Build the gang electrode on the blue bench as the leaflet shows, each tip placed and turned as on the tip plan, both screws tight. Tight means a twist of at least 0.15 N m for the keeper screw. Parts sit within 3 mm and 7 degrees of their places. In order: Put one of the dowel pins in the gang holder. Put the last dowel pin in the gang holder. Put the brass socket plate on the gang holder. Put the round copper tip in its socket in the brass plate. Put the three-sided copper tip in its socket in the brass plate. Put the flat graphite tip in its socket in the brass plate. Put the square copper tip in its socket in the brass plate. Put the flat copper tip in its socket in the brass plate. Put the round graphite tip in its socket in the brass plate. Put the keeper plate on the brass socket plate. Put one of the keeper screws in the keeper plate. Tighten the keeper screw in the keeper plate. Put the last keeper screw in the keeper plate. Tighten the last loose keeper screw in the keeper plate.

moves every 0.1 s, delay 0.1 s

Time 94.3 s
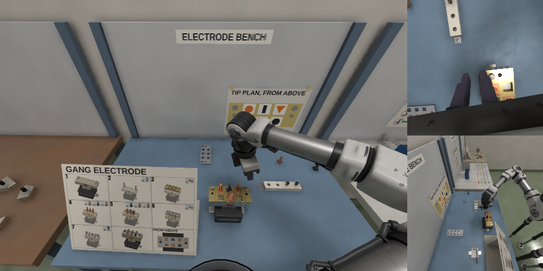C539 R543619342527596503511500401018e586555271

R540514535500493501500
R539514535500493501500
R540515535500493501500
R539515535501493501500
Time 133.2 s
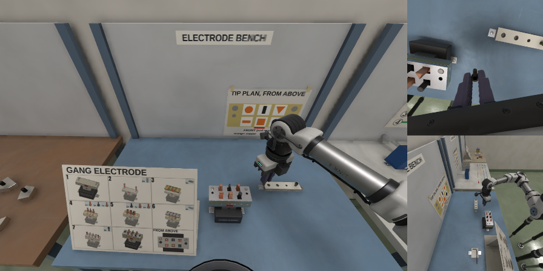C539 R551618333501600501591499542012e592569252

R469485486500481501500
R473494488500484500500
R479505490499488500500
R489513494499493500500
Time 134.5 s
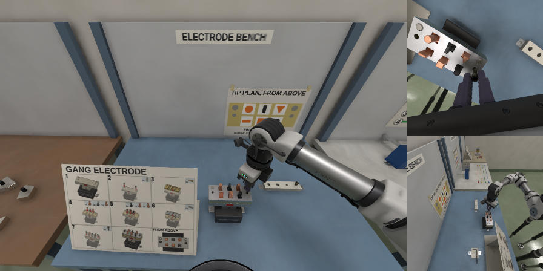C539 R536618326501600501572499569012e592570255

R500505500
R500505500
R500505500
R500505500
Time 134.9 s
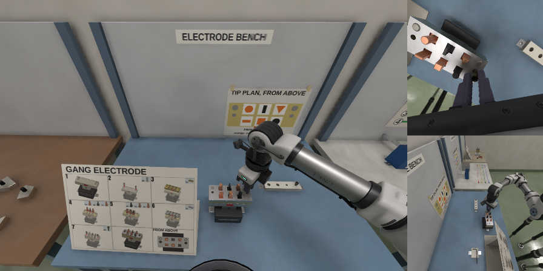C539 R536620326501600501572499569012e592571255

R500505500
R500505500
R500505500
R500505500
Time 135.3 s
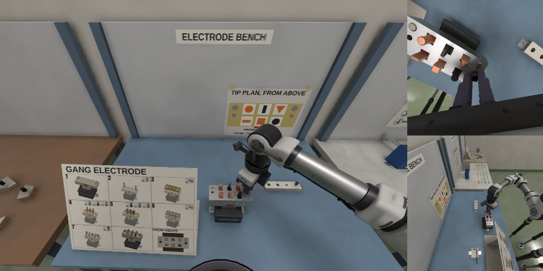C539 R536622326501600501572499569012e592572255

R500505500
R500505500
R500504500
hold
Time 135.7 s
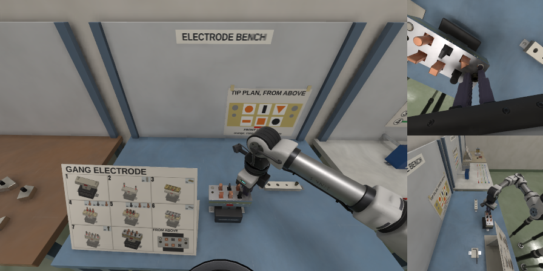C539 R536624326501600501572499569012e592573255

hold
R501500500500515499500
R501500500500529499500
R501500500500535499500
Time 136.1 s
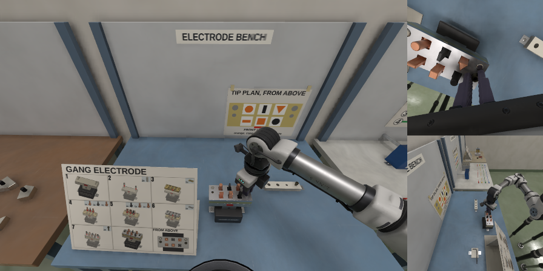C539 R536624326501600500585499553012e592571255

R501500500500536499500
R501500500500536499500
R501500500500533499514e499494501
R500500500500521499500
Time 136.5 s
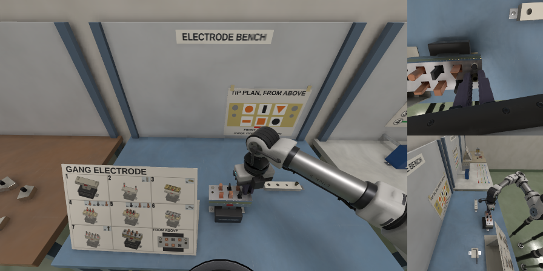C539 R536624326501600500600499505012e592568255

hold
R497501498500501501492
R495501496
R499501494500500501500
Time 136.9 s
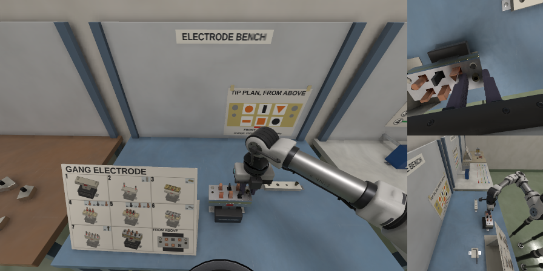C539 R535624325501600500600499497025e592568255

R503500493
hold
hold
hold
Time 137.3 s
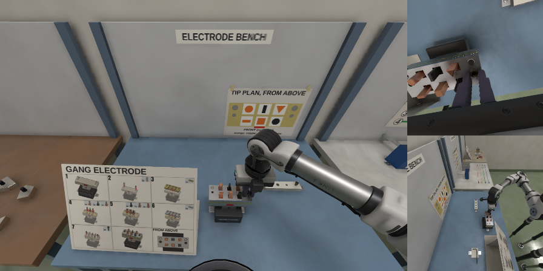C539 R536624323500600499600500497014e592568252

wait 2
R503500503
R505500506
R504500513
R502500518
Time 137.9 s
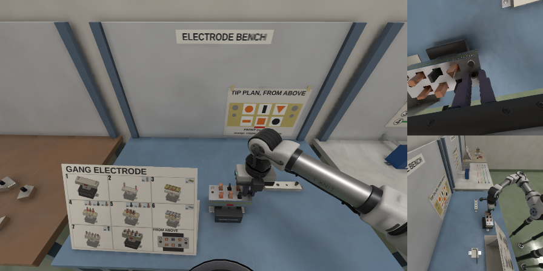C539 R537624325500600499600500498015e592568254

R500501515
R497500505
R495500493
R496499484
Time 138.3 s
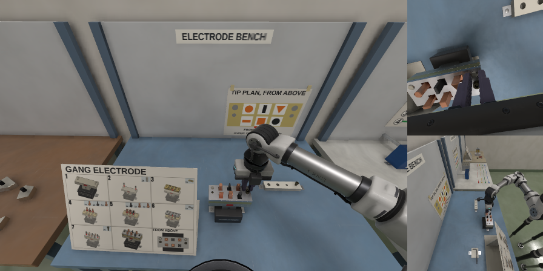C539 R536624329500600500600500497014e591568257

R499500480
R501500485
R503500496
R505500507
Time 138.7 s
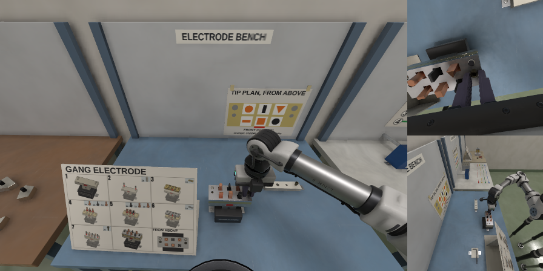C539 R536625323501600500600499497013e592568252

R504500516
R503500520
R499500515
R496500505
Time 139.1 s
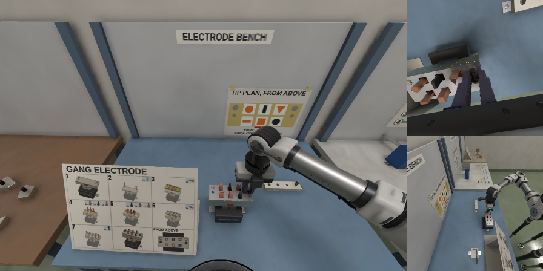C539 R537625328500600499600500498014e592568256

R495500492
R497500484
R499500480
R501499484
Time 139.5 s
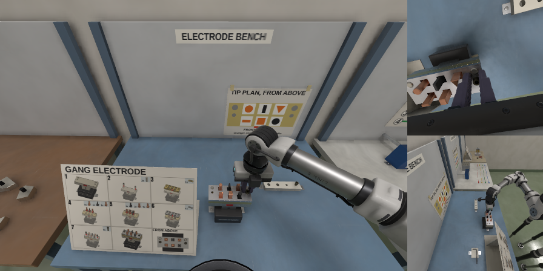C539 R535625325501600500600499497014e591567253

R504499496
R506500507
R504501517
R502501520
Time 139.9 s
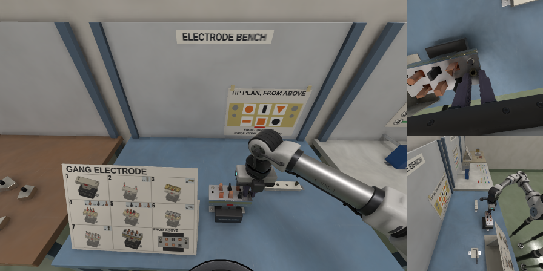C539 R537624325500600499600500498015e592568254

R499500515
R497500505
R495500492e501504497
R496500484e502504488
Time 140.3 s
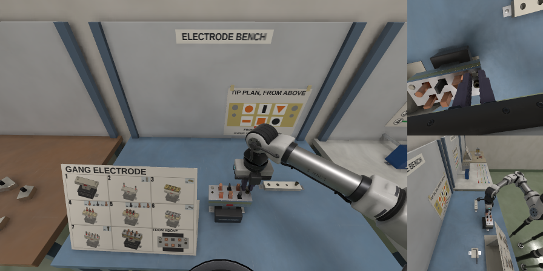C539 R536624329500600499600500497013e591567258

R498500480
R501500485
R504500496
R505500507
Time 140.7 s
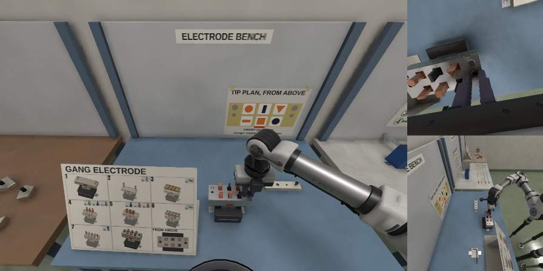C539 R536624323501600500600499497013e592568252

R504500516
R502500520
R499500515
R497500506
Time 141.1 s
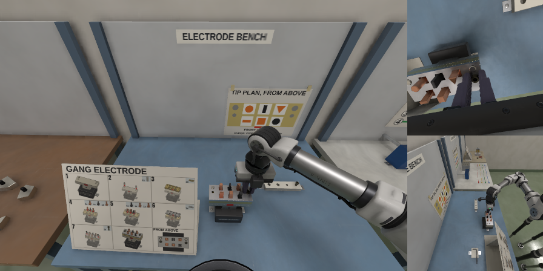C539 R536624328500600499600500498014e591568257

R495500493
R496499484
R499499482
R501499488
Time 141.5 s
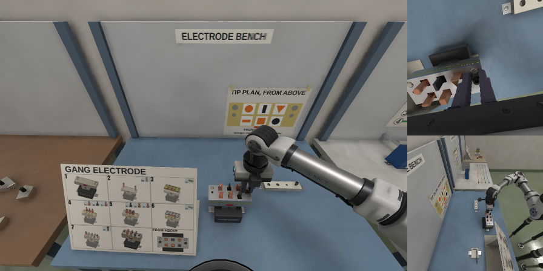C539 R535624325501600500600499497014e591567254

R501500494
hold
hold
hold
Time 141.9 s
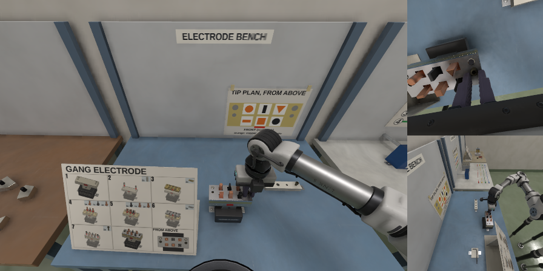C539 R536624323501600500600499497013e592568252

R503500503
R505500507
R504500514
R503500519
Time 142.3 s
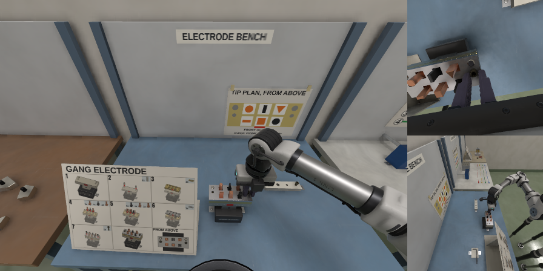C539 R537624325500600499600500498015e592568254

R500500514
R497500505
R495500493
R496499484
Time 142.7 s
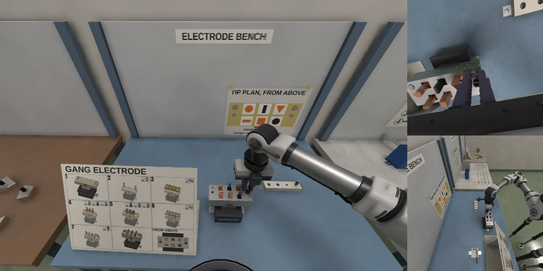C539 R536624329500600499600500497013e591567257

R499499480
R501500484
R505500496
R506500507
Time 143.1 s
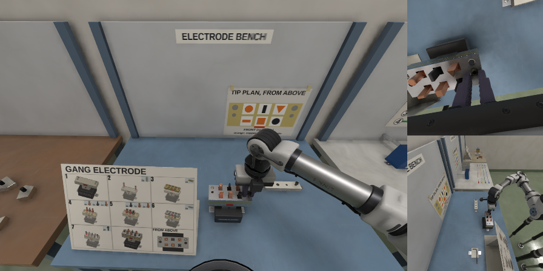C539 R536624323500600500600500497013e592568252

R502500510
R499500508500500499485
hold
hold
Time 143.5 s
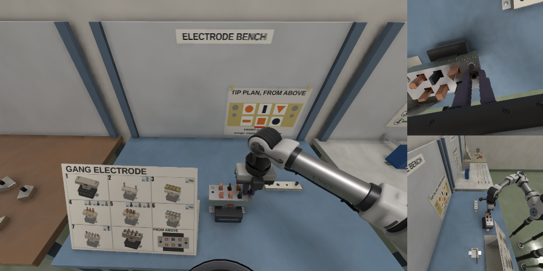C539 R536624326501600499600499498013e591567255

hold
hold
hold
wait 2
R501500500500510500500
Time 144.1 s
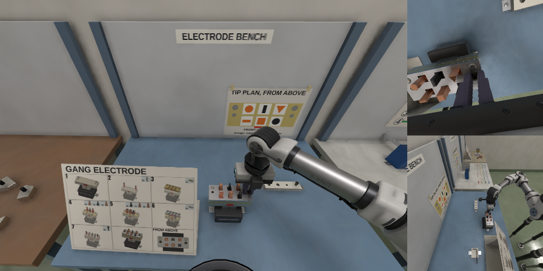C539 R536624326501600499600499498010e592567254

R501500500500520500500
R501500500500524500500
R500500500500499500500
hold
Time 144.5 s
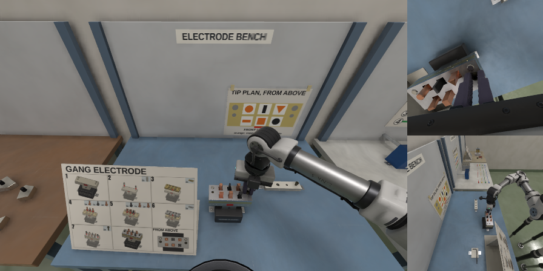C539 R536624326500600499598500480011e591566254

hold
hold
hold
R500500500500512500500
R500500500500523500500
